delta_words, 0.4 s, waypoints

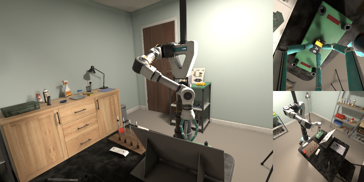R 282 517 797, -1 100 -4, 53 4 85, 30, tips 0 -26 199, 16 10 199, -16 10 199. Camera 1307, -2 22 98, 100 8 0

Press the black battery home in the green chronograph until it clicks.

R left 2 up 2 near 4 tipaway 0 close 21t500509499i491494498m509494498
